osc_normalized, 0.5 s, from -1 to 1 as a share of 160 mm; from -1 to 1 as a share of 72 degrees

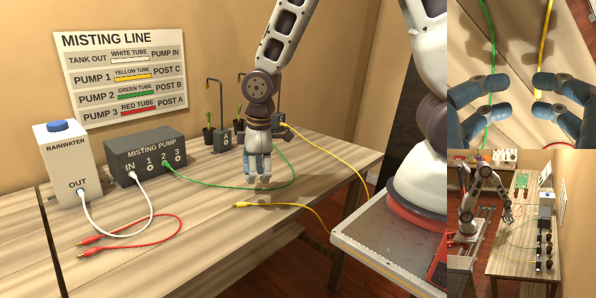R 636 182 71, 3 2 -100, -82 57 -1, 21, tips 18 -19 130, 18 19 130, -18 18 130, -18 -19 130. Base. Camera 205 622 443, 72 -56 -42, -62 -78 -2

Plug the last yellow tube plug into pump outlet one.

[-0.056, 0.125, -0.158, -0.001, 0.001, 0.038, 0.65, 0.000, 0.000, 0.000, 0.000, 0.000, 0.000, 0.000, 0.000, 0.000, 0.000, 0.000, 0.000, 0.000, 0.000, 0.000]
